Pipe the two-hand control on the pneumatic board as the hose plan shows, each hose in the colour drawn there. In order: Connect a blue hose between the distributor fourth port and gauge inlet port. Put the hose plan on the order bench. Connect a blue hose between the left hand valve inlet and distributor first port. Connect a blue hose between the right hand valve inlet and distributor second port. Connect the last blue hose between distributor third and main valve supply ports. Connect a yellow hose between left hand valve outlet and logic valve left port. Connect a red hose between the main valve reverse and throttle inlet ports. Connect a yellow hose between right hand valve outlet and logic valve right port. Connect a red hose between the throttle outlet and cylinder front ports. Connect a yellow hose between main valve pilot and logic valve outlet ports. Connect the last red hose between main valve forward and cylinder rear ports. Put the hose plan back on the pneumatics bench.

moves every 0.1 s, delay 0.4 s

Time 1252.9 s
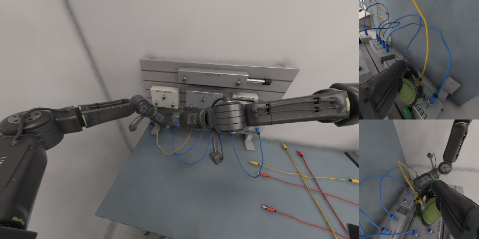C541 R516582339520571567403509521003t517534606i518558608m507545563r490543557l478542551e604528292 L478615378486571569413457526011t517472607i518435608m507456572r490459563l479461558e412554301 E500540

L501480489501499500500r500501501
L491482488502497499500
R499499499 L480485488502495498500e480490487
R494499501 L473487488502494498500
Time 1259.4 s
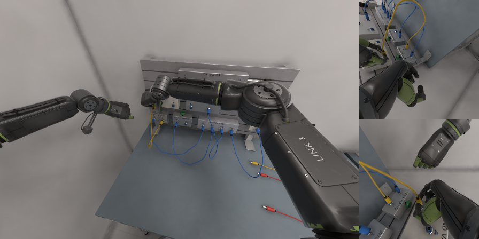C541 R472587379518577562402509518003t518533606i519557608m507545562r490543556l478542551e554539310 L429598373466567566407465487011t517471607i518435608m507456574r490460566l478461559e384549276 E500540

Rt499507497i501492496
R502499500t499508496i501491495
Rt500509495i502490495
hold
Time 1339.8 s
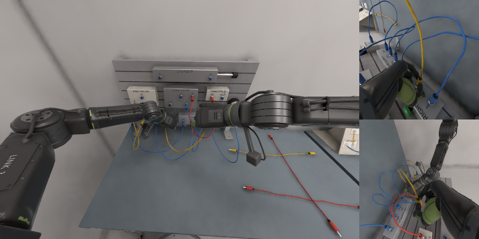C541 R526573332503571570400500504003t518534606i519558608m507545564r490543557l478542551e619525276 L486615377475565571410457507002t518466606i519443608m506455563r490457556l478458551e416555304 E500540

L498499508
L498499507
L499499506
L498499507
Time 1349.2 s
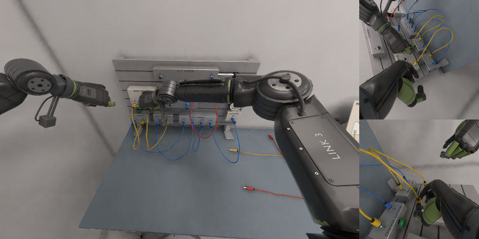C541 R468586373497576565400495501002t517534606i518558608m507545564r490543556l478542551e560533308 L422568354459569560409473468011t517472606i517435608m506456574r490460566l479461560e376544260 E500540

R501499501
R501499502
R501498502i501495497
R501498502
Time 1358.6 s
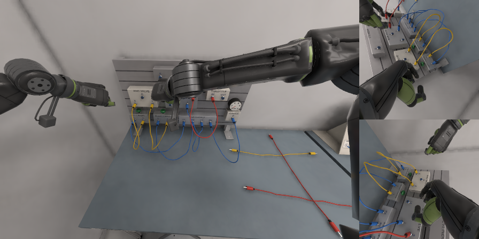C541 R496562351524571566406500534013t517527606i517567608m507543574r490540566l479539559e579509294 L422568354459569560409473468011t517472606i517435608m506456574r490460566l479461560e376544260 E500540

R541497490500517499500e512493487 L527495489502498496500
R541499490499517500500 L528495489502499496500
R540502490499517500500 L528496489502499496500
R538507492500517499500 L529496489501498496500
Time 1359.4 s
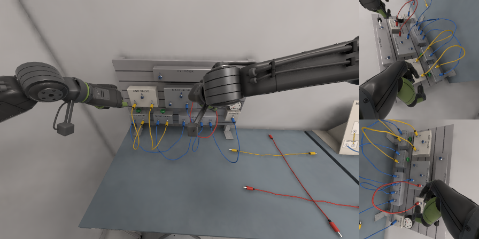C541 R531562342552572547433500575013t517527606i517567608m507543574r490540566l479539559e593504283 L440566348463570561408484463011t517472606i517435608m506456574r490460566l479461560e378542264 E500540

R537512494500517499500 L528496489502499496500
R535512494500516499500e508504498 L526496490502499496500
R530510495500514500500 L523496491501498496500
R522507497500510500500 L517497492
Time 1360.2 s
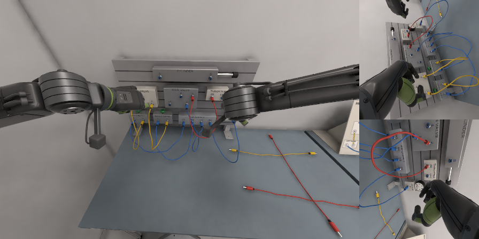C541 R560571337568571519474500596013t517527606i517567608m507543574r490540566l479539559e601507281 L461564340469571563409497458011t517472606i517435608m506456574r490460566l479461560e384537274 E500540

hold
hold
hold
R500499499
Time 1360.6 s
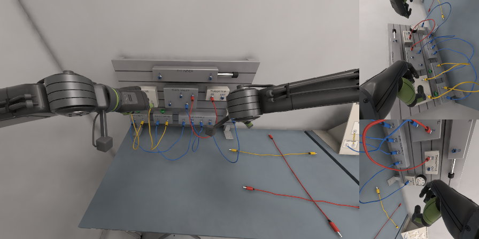C541 R566573336569571513482500598013t517527606i517567608m507543574r490540566l479539559e603509280 L466563338470571563410499457011t517472606i517435608m506456574r490460566l479461560e386536276 E500540

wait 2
R500499499 B500498499
B501492495
B502483489
R504500500500500500500 B502474483
B503465477
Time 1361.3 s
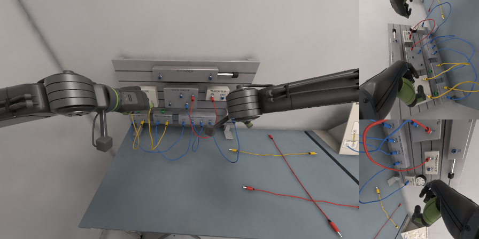C541 R566573336569571513482500598013t517527606i517567608m507543574r490540566l479539559e603508280 L466563338470572563409499457011t517472606i517435608m506456574r490460566l479461560e386536276 E500540

B503457472
B504451468
B504445465
B504441462
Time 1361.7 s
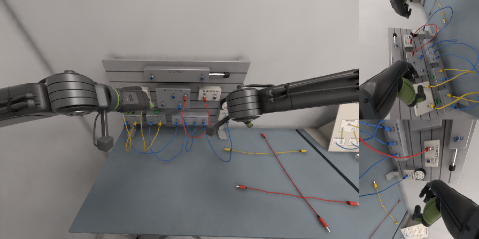C541 R566573337569571513482500598013t517527606i517567608m507543574r490540566l479539559e602509281 L467563338470572563409499458011t517472606i517435608m506456574r490460566l479461560e386536275 E500540

L501499498 B504438460
B504436459
B504436459
B504437459
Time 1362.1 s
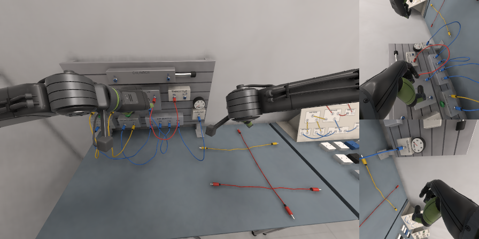C541 R566573336569571513482500598013t517527606i517567608m507543574r490540566l479539559e599509281 L466563338470572563409499458011t517472606i517435608m506456574r490460566l479461560e383536274 E500540

B504438460
B504442462
B504447466
B504453469
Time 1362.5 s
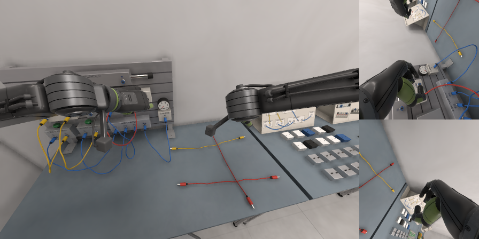C541 R565573336569571513482500598013t517527606i517567608m507543574r490540566l479539559e598508281 L466563338470572563409499458011t517472606i517435608m506456574r490460566l479461560e381536273 E500540

B503459474
B503468479
B502476485
B501485490
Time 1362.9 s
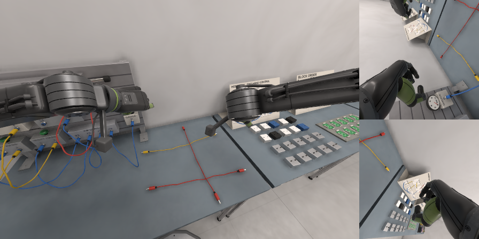C541 R565573336569571513482500598013t517527606i517567608m507543574r490540566l479539559e598508281 L465563338469571563410499457011t517472606i517435608m506456574r490460566l479461560e382536274 E500540

hold
hold
hold
hold
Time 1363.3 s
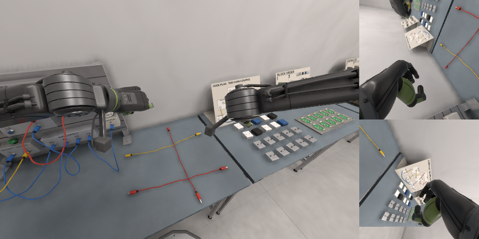C541 R565573336569571513482500598013t517527606i517567608m507543574r490540566l479539559e600508281 L465563338469571563410499457011t517472606i517435608m506456574r490460566l479461560e383536275 E500540

hold
hold
hold
hold
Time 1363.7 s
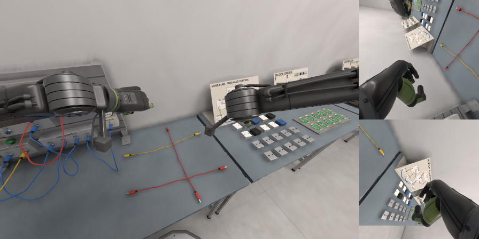C541 R565573337569571513482500598013t517527606i517567608m507543574r490540566l479539559e603508281 L466563338470572563410499457011t517472606i517435608m506456574r490460566l479461560e386536276 E500540

hold
R497504495500503500500 L502504505t500501500i500499500
R495511490500506500500 L505509511
R492518485500510500500 L507515518500501500500
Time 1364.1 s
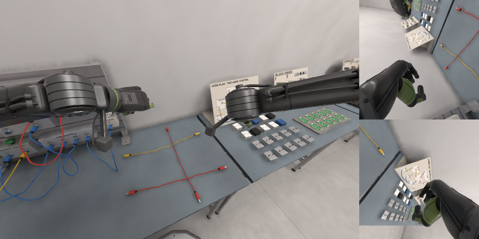C541 R565573337569571513482500598013t517527606i517567608m507543574r490540566l479539559e602508280 L466563338470572563410499457011t517472606i517435608m506456574r490460566l479461560e386536276 E500540

R490523481500512500500 L508518523
R488527478500514500500 L509522527500501500500
R487529477500515500500 L510522528
R487529476500516500500e467513525 L511523529501502500500
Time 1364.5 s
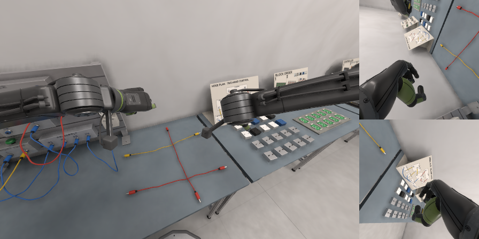C541 R564575335570571510486500599013t517527606i517567608m507543574r490540566l479539559e600509283 L467565341470572563409499458012t517472606i517434608m506456574r490460566l479461560e387537278 E500540

R488529476500516500500 L511523529
R488529476500516500500e467515520 L512523529
R487529477500516500500e463511516 L512523529500501499500e516510516
R487528477500516500500 L512524528500502499500
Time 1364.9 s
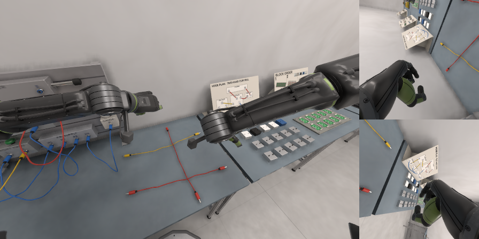C541 R559588324570571494509500600013t517527606i517567608m507543574r490540566l479539559e589512292 L471576354470572563409499459012t517472606i517434608m506456574r490460566l479461560e392541285 E500540

R487528477500516501500 L511523528501502500500
R486527479500515501500e476524514 L511523528
R485525481500516500500 L511523529501501500500
R483522485500516500500 L511524529
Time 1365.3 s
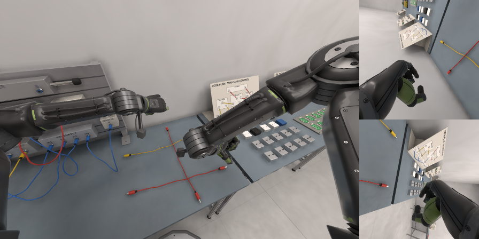C541 R553601314567571478532499595013t517527606i517567608m507543574r490540566l479539559e574517301 L476586367472572563408499461012t517472606i517434608m506456574r490460566l479461560e398546292 E500540

R481519488499515501500 L509526526500502499500
R480518488500515501500 L506529521
R480518488500516500500 L501533517
R480519488500516500500 L500535515501500500500
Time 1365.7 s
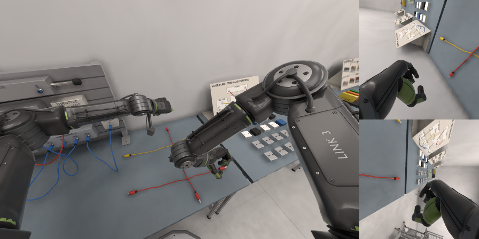C541 R546613305560571463553499585013t517527606i517567608m507543574r490540566l479539559e563528307 L480597380473572564407499462012t517472606i517434608m506456574r490460566l479461560e406551298 E500540

R481519488500516500500e490530504 L500536515
R481519488500515501500e498537504 L500536515e518518506
R481519488500515501500e501541504 L500536515
R482519488500516500500 L501534513
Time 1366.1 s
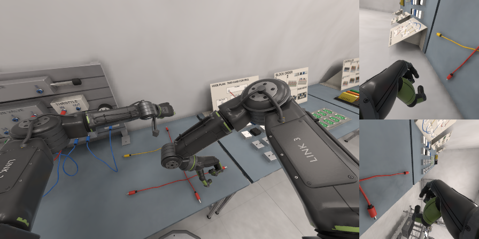C541 R537621299549571450571500570013t517527606i517567608m507543574r490540566l479539559e555537309 L482611389474572564407499463012t517472606i517434608m506456574r490460566l479461560e413559302 E500540

R484521489500515500500e499540498 L501537509
R489525493500509501500e502541497 L500535504
R497528497e502536496 L500531501
R500524498 L501524498
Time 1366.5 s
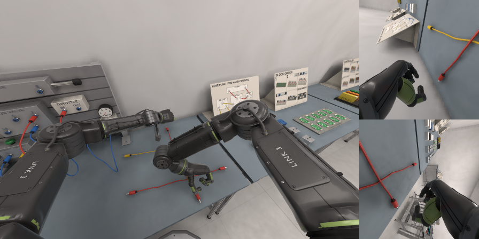C541 R528630294536571440586500552013t517527606i517567608m507543574r490540566l479539559e552553311 L482627396474572565407499463012t517472606i517434608m506456574r490460566l479461560e420567304 E500540

R501515499e500517496 L501513498
R501508499 L501506498
L501502499
hold
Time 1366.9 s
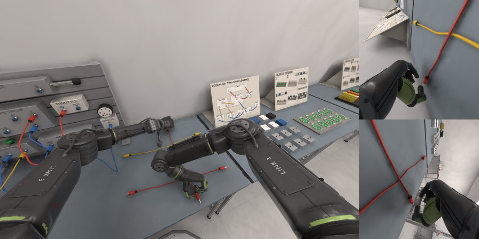C541 R524640292529571436591500542013t517527606i517567608m507543574r490540566l479539559e552568310 L482642398474572565407499463012t517472606i517434608m506456574r490460566l479461560e426576304 E500540

hold
hold
hold
hold
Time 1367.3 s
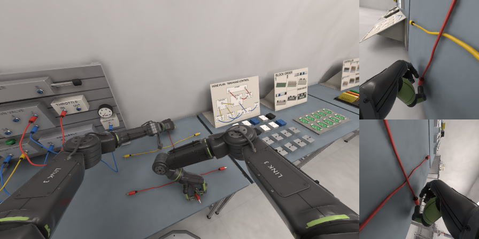C541 R524645292529571436591500542013t517527606i517567608m507543574r490540566l479539559e552573309 L482645398474572565407500464012t517472606i517434608m506456574r490460566l479461560e428579304 E500540

L500498499
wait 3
L501498497
L501499496
L501500496
L500501497
L501502498
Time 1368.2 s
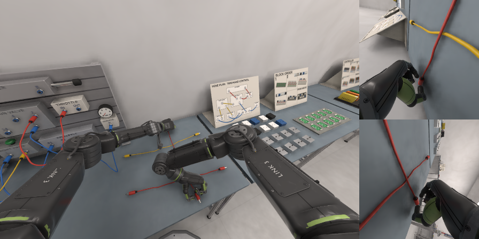C541 R524644292529571436591501542013t517527606i517567608m507543574r490540566l479539559e552573309 L482645398474572565407500464012t517472606i517434608m506456574r490460566l479461560e428579304 E500540

L501502498
L501502498
L500502498
L501501498
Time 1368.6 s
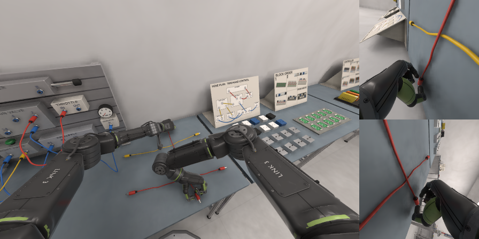C541 R524644292529571436591501542013t517527606i517567608m507543574r490540566l479539559e552573309 L482646398474572565407500463012t517472606i517434608m506456574r490460566l479461560e428580303 E500540

hold
hold
Lt500495500i500505500
hold
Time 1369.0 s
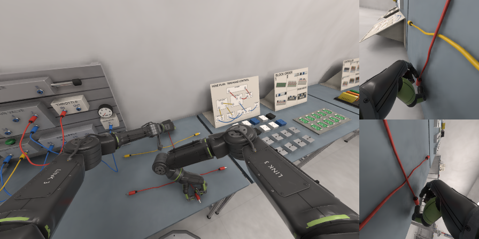C541 R524644292529571436591501542013t517527606i517567608m507543574r490540566l479539559e552573309 L482647398474572565407500464012t517472606i517434608m506456574r490460566l479461560e428581303 E500540

hold
Li501505500
Li501505500
Lt501503500i501505500
Lt500504500i500505500
R501500500 Li500505500
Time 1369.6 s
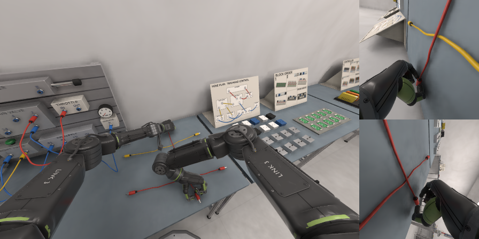C541 R524644292529571436591501542013t517527606i517567608m507543574r490540566l479539559e552573309 L482647398475572565407500464006t517468606i518437608m506456574r490460566l479461560e428581303 E500540

R501503500501500499500 Li501505500
R502504500 Li501505500
R501504499 Li501505499
R501503499 Lt500497499i500502498m500500499r500500499
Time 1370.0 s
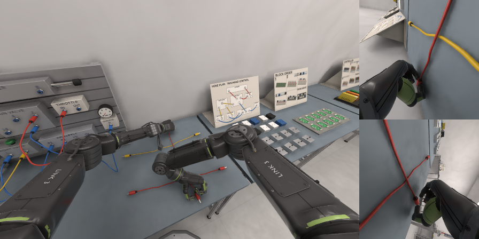C541 R524644292529571436591501542013t517527606i517567608m507543574r490540566l479539559e552573309 L482647398475572565407500464005t517469606i518441608m506456574r490460566l479461560e428581303 E500540

R500502499 Lt501493498i501504497m500500497r500500497l500500497
R500502500 Lt501491497i501506496l501500497
R500502499 Lt501493497m500500497r500500497
R501499499 L501499499m500500497r500500497l501499498
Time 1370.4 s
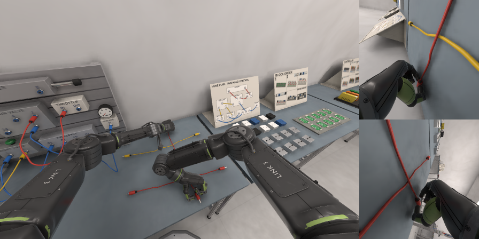C541 R524646292530572437591499542013t517527606i517567608m507543574r490540566l479539559e552574309 L482647398475572565407500464006t517472606i519445608m506456574r490460566l479461560e428581303 E500540

Ri500499500 Lm500500497l501500498
Lm500500497r500500497l500500498
Lm500500497r500500497l500500498
hold
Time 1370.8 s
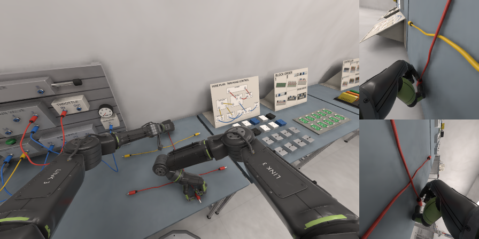C541 R524647292530571437591499542013t517527606i517567608m507543574r490540566l479539559e551575309 L482647398474572565407500464003t518468607i519444608m506456571r490460563l479461557e428581304 E500540

Lm500500497r500499497l500499498
Rt500503501i500496500 Lt500497497i502507496m500500497l500499498
Rt500505501i500495500 Lt499499498i501506497
R501500499i501495500 Lm500499498r500499499l500499499
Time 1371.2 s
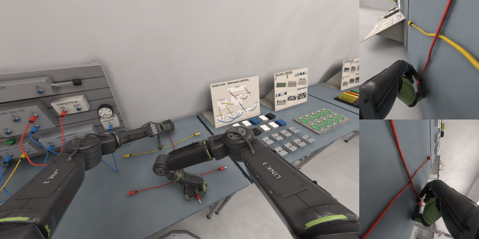C541 R524647292530572437591499542013t517527606i517567608m507543574r490540566l479539559e552574308 L482646398474572565407500464003t518468607i518443609m506456567r490460560l479460554e428581303 E500540

Ri501495500 Ll500499499
Ri501495500 Lt500500498i501505497r500498499
Rt501502500i501495500 Lt500500499m500500501r499499500
Rt501503500i501495500 Ll500500501
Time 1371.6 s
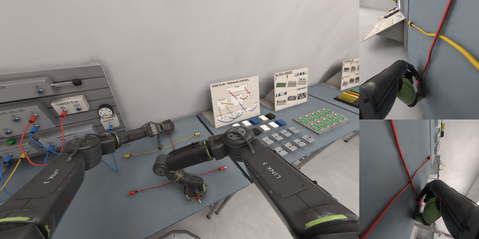C541 R524647292530572437591499542008t517530607i518563608m507543574r490540566l479539559e552574308 L482647398474572565407500464003t518468607i519444608m506456564r490459557l479459552e428581303 E500540

Rt501500499i500499499 Li501504498m500500502r500500501
Rt501502498i500496498m500500499r500500499l500500499
Rt501505496i501494496m500500497r500500497l500500497
Rt501507496i501493496
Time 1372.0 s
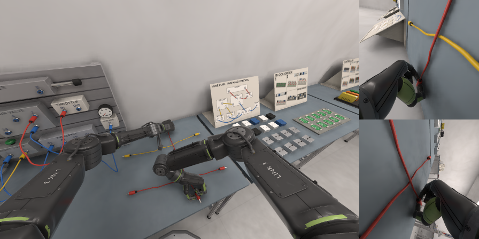C541 R524647292530572437591499542004t517532607i518559608m507543574r490540566l479539559e552574308 L482647398474572565407500464004t518469606i519444608m506455563r490458556l478458551e428581303 E500540

Rm500500497r500500497 Lt500498499l501501501
R500497499t501507497i502492496m500500497r500500497l501501498 L500496498l501501500
R500493500m500500497l501501498 L500492498t500497499i501505498m500500499
R500490500t500505497i501494497m500500497r500500497l501501498 L501489498i501506498l500500499
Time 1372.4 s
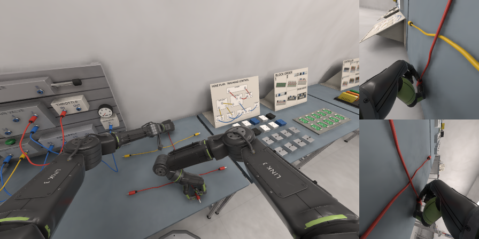C541 R524647292530572437591499542002t517533606i518558607m507544573r490540565l479539558e552574308 L482647398474572565407500464004t518469606i519444608m506455565r490458557l478458552e428581303 E500540

R501490500t500502498i500497498m500500497r500501497l500500498 L502489497
R501493499m500500497l500500498 L501492498
Rm500500497r500501498 L501495498
Rt500501499m500501498r500501498l500501499
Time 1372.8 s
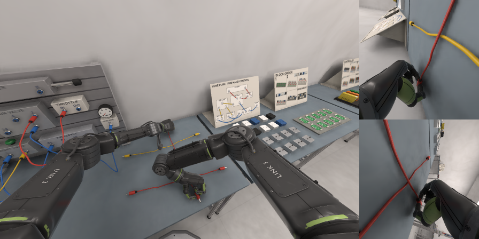C541 R524645292530572437591499542002t518533606i519558608m507544568r490540561l479540555e552574308 L482645397474572565407500464004t518468607i519444608m506455564r490458557l479459552e427580303 E500540

hold
hold
Rr500501499l500501499
R501496500500499500500e498494501 L501497498
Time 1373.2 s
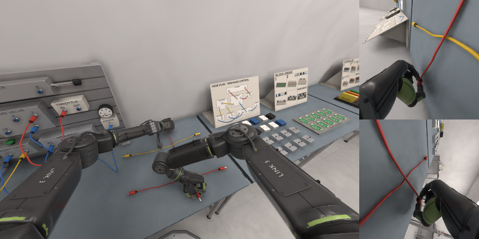C541 R524643292530572437591499542002t518534606i519558607m507544565r490541558l479540553e552572309 L482643397474572565407500464003t518468607i519444609m506455564r490458557l478459552e426578303 E500540

R503489501500496500500 L501493497
R506481502500493500500e501479504 L501487496
R510473504500489501500e501467505 L502482494500499500500
R511467506500487501500e499459504 L502477492
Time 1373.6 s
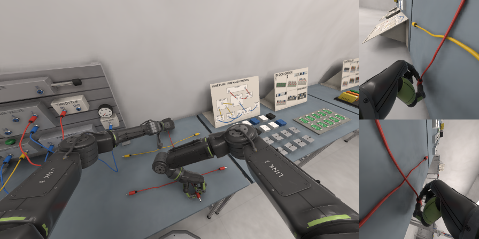C541 R524643292530572437591499542003t518534606i519558607m507545564r490542557l478541552e552572309 L482643397474572565407500464003t518468607i519444609m506455564r490458557l478459552e426578303 E500540

R512465507500485500500 L502474492
R511468507500484500500e501461500 L502474492
R510472509499484500500e498463498 L502475491500499500500
R508475510500484499500 L501473490
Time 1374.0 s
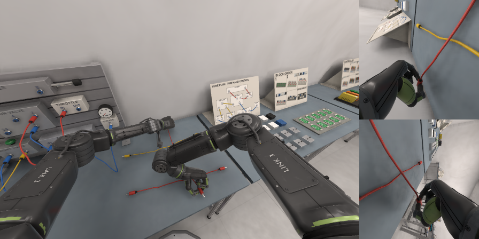C541 R527635294537572441585500553003t518534606i519558607m507545564r490542557l478542551e553564310 L483637395474572565407500463003t518468607i519444609m506455564r490458557l478459552e424577303 E500540

R508477511500484499500e499468495 L500473489
R509478511500484500500e500466493 L499476487
R509477511500483500500 L498476485
R509477510500483500500 L498475485
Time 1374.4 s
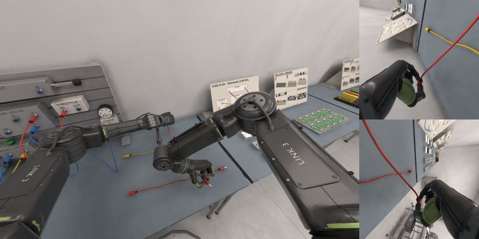C541 R532622299550572451570500572003t518534606i519558607m507545564r490542557l478542551e553546311 L483627392473572565408500462003t518468607i519444609m506455564r490458557l478459552e419571303 E500540

R509478510500484500500t499502499i501495498 L498475486
R509478510500484500500t499501499i501496498 L498476486
R509477510500484500500 L498475486e492484497
R509477509500484500500 L499476486
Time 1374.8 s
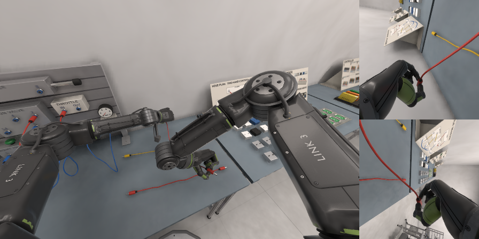C541 R536612304560571465550500586003t518534606i519558607m507545564r490542557l478542551e554533308 L482616387473571565408500462003t518468607i519444609m506455564r490458557l478459552e414566301 E500540

R509478509501484500500 L498476486
R508479509501484500500 L498477485
R506479509500484500500 L498475485
R503480507500484500500 L499476485
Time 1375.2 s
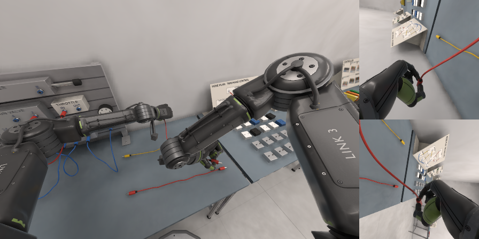C541 R540603310567571480528500596003t517534606i519558607m507545564r490542557l478542551e560524305 L481606381473571565408500462003t518468607i519444609m506455564r490458557l478459552e409561299 E500540

R500482505500484500500 L498477485
R497484504500483500500 L498476485499500501500
R496485503499484499500 L497477485
R496485503499484499500e514489487 L498478483499500501500
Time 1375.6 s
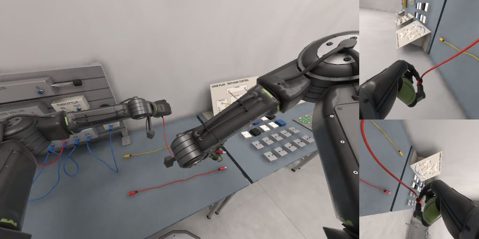C541 R542594315570571497505500600003t517534606i519558607m507545564r490542557l478542551e568516301 L480596376473571565408500462003t518468607i519444609m506455564r490458557l478459552e405555297 E500540

R496485504500484500500 L497481481499500502500e494486494
R497485504500484500500 L496482479499500503500
R497484504499483500500 L497481478499500504500
R497485504499483500500e527502491 L497483478498500504500
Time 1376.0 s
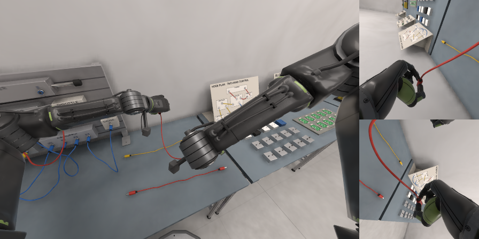C541 R541588318569571513481501598003t517534606i519558607m507545564r490542557l478542551e574511297 L478587369473572564407499462003t518468607i519444609m506455564r490458557l478459552e402550295 E500540

R497485504500484500500 L497483479499500503500i501506496r499499499l500499500
R497485505500484500500i500496498m500500499r500501500 L496483480499500503500
R497485505500484500500 L495483479498500503500
R497485504499484500500t500502499i500495498 L495482479498500503500t499498498
